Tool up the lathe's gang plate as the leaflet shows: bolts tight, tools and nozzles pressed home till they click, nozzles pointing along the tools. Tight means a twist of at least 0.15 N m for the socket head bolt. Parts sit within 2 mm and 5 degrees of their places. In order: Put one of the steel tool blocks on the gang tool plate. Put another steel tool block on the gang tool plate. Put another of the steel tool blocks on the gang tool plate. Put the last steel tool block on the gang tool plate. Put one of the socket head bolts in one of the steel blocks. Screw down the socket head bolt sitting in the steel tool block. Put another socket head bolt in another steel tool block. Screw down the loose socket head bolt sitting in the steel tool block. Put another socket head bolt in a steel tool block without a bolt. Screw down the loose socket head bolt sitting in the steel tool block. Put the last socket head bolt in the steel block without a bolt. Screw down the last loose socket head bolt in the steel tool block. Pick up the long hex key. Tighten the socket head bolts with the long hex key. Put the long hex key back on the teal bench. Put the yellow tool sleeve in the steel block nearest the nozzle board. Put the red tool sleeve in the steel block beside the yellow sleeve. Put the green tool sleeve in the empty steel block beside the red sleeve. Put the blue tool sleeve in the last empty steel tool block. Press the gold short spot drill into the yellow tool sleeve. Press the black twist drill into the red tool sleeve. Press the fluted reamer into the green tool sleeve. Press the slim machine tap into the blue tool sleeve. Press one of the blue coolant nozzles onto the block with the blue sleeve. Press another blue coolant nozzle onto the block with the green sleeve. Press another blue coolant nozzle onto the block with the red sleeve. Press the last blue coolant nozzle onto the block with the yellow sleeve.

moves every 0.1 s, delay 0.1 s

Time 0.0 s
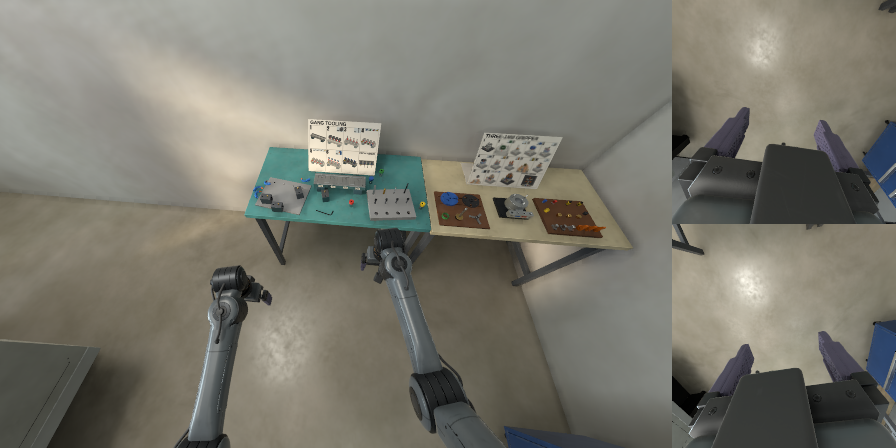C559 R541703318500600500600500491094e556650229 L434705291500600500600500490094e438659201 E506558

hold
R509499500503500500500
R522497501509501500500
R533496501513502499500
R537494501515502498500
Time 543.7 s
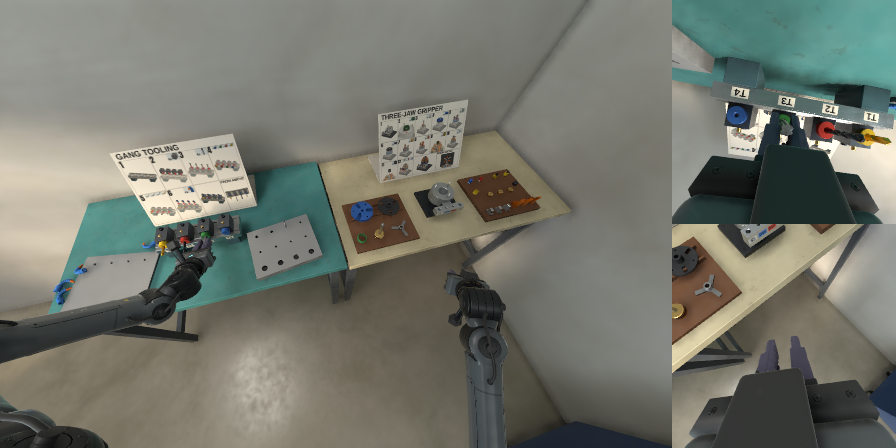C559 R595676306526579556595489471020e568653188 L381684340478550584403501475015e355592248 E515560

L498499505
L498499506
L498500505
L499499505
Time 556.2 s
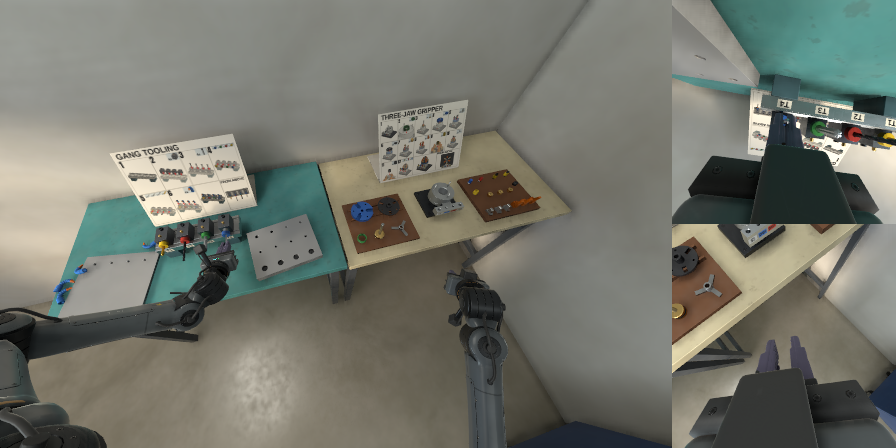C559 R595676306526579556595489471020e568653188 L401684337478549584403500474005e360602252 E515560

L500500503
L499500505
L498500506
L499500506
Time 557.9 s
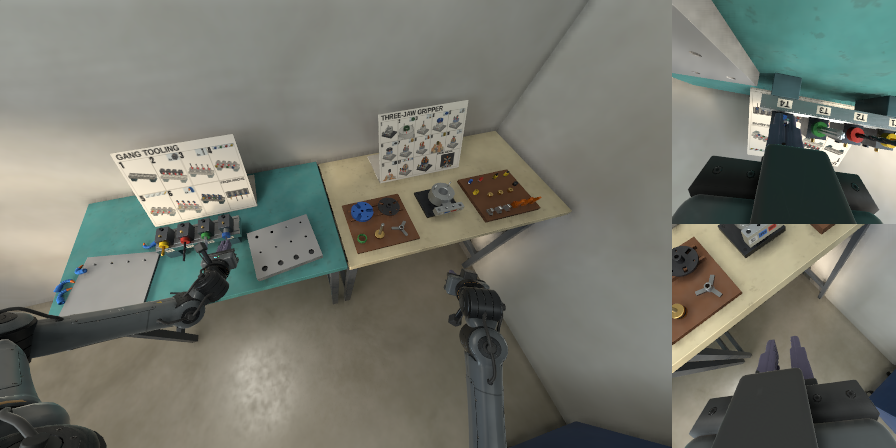C559 R595676306526579556595489471020e568653188 L400684338477549584403500474005e360602252 E515560

hold
hold
hold
L500499501503500500500
L500497504508500502500
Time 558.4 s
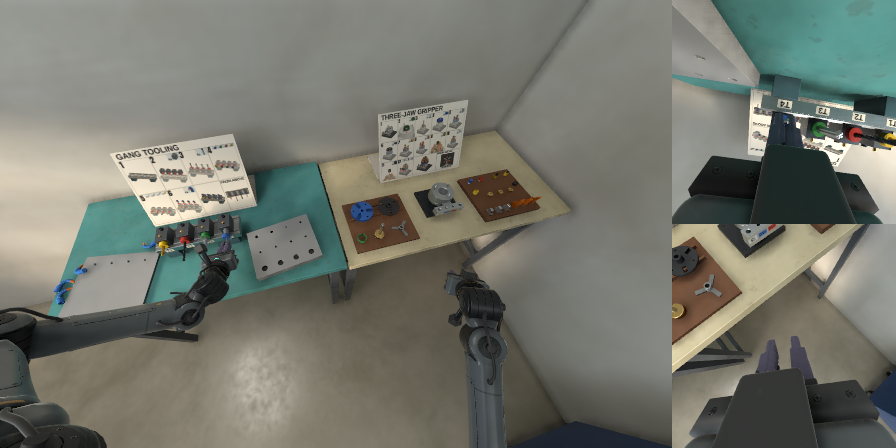C559 R595676306526579556595489471020e568653188 L401684337478549584403500474005e360602252 E515560

L499495506510500503500
L498493508508500502500
L498494510506500501500
L498495510505500501500
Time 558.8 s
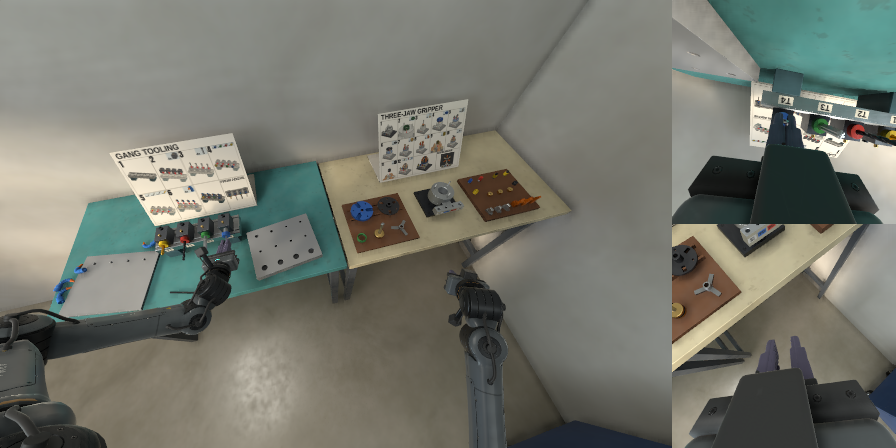C559 R595676306526579556595489471020e568653188 L400684339476540588403500474005e363607252 E515560

L499495507504501501500
L499496506
L498498508
L499498508502500500500
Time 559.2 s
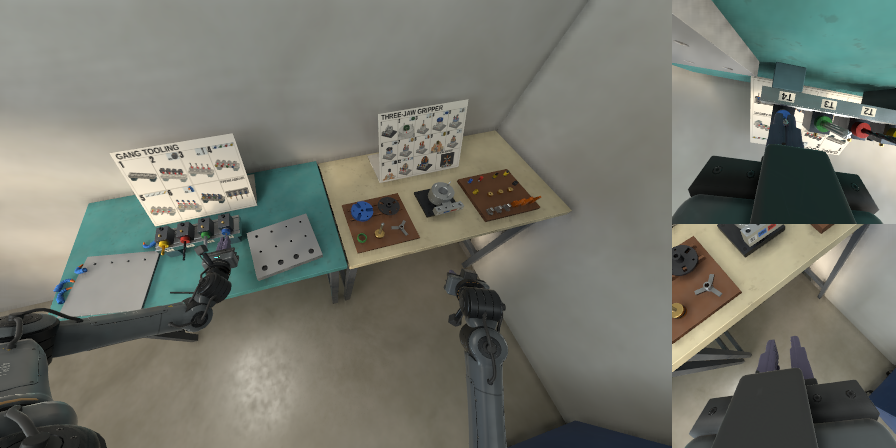C559 R595676306526579556595489471020e568653188 L400683342477538590403500475005e363608253 E515560

L499498507
L499498508
L500498501501500500500
hold
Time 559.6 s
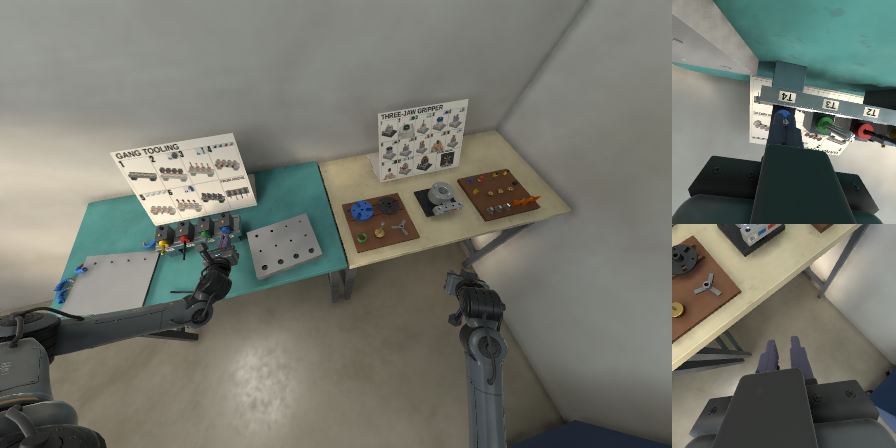C559 R595676306526579555595489471020e568653188 L399683343476537590403500474005e364608254 E515560

hold
hold
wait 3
L500499502502501501500
L500499504
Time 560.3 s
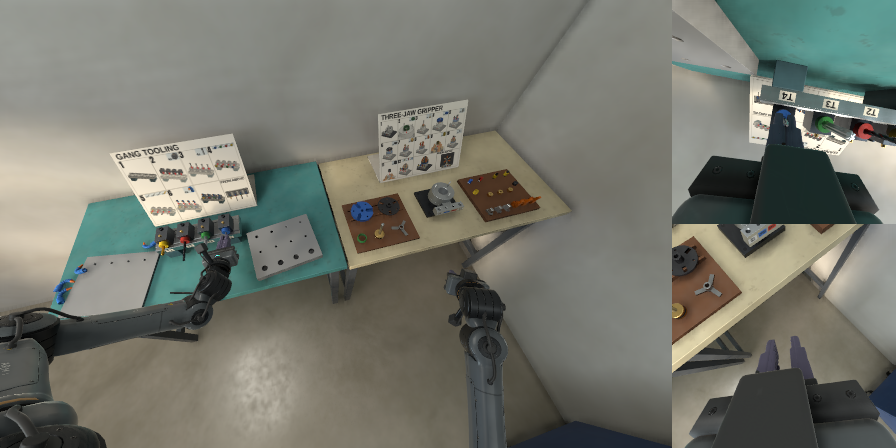C559 R595676306526579556595489471020e568653188 L399683343476538590403501474005e364608253 E515560

L500499505
hold
hold
L499498504
L499497504
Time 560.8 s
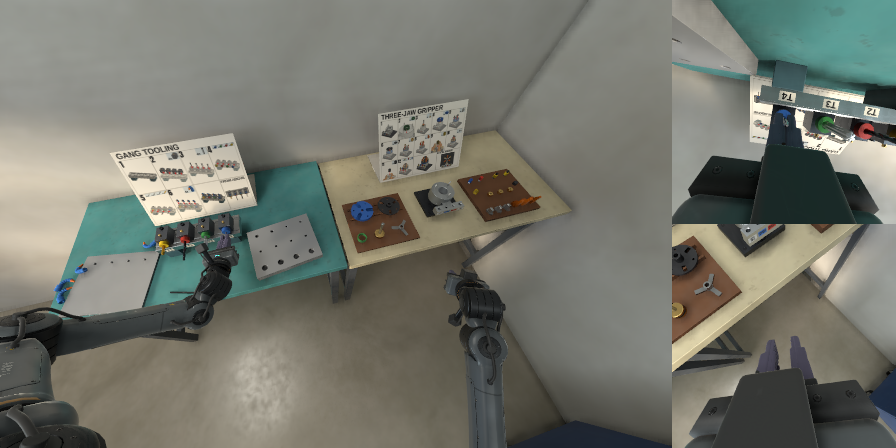C559 R595676306526579556595489471020e568653188 L399683343476537590403500474005e364608253 E515560

hold
L499497505
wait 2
L499498506
L498498505
L499497505
